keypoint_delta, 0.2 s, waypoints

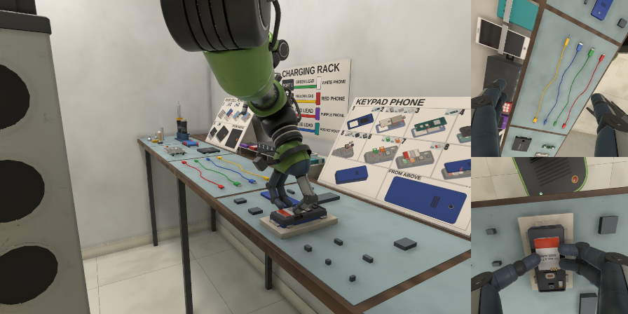R 113 248 578, 0 100 -1, -46 1 89, 23, tips 0 -21 129, 12 20 130, -12 20 130. L 83 62 1045, -7 100 -7, -73 -10 -67, 126, tips 0 75 145, 12 -74 147, -12 -74 147. Base. Camera 280, 0 21 98, 100 2 0

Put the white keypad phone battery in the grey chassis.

R500500500498500504502500496t500500499i500499500m500499500 L500500500500500500500500500 B500500500
